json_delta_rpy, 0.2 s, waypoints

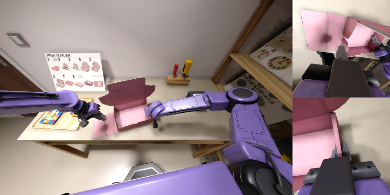R 489 -101 26, 54 7 -84, 14 -99 1, 13. L 436 182 110, 6 -42 -91, 13 -90 42, 0. Base. Camera 126 -13 616, 63 -11 -77, -17 -99 0

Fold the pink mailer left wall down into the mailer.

{"right": {"position": {"x": 0.8, "y": -1.3, "z": -1.3}, "rotation": {"roll": 0.4, "pitch": -0.5, "yaw": 0.0}, "grip": 0.04}, "left": {"position": {"x": -8.2, "y": 53.6, "z": -5.9}, "rotation": {"roll": -7.2, "pitch": -0.8, "yaw": 0.0}}}
